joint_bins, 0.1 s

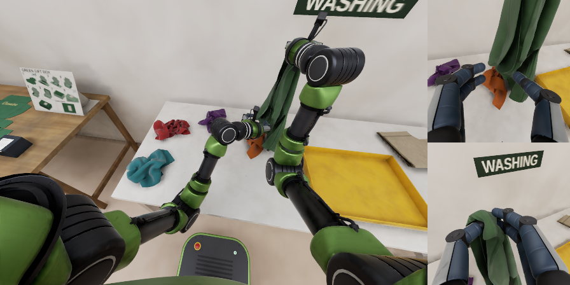R joints -4 47 126 15 -91 95, 691 -214 571, 91 -37 -17, -37 -93 0, 0, tips 0 -15 143, 12 -3 144, -12 -4 145. L joints -29 19 121 34 -75 84, 604 -115 308, 85 -33 -41, -36 -93 0, 47, tips 0 33 146, 12 -31 147, -12 -30 147. Torso joints 541. Base. Head 8 52. Camera 109 9 760, 61 9 -79, 14 -99 0

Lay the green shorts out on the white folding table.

128 128 128 128 128 128 0 128 128 128 128 128 128 128 128 128 128 128 128 128 128 128 80 128 126 128 128 128 128 128 130 128 128 128 128 128 128 128
